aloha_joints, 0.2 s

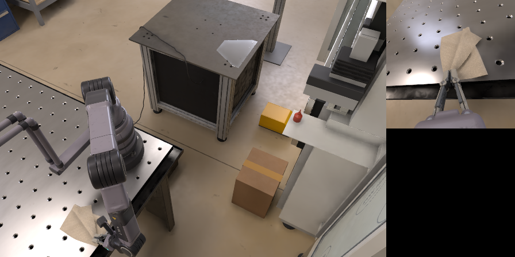R joints 43 73 94 -46 60 -11, 169 -326 25, -77 -12 -62, -16 99 0, 1. Camera 631 -466 1043, -32 54 -78, 87 49 -1
[0.751, 1.276, 1.648, -0.796, 1.045, -0.197, 0.01]

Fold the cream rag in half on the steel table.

[0.752, 1.276, 1.647, -0.796, 1.045, -0.198, 0.21]
